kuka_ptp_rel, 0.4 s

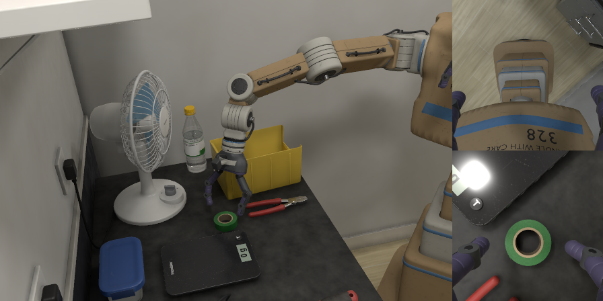R joints 109 20 128 51 57 16 -78, 549 -550 812, 37 0 -93, 0 -100 0, 79, tips 0 -48 146, 0 47 147. L joints 170 -17 -124 73 -22 85 -54, 281 -41 1123, 0 0 -100, 0 -100 0, 126, tips 0 75 146, 0 -74 147. Torso joints 381. Camera 1346 39 1565, -70 -50 -51, -54 84 -8

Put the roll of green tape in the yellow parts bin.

R: PTP_REL {A1 -1.28, A2 0.16, A3 0.39, A4 -0.36, A5 -0.50, A6 -0.86, A7 -0.04}
R: GRIP(79.4)
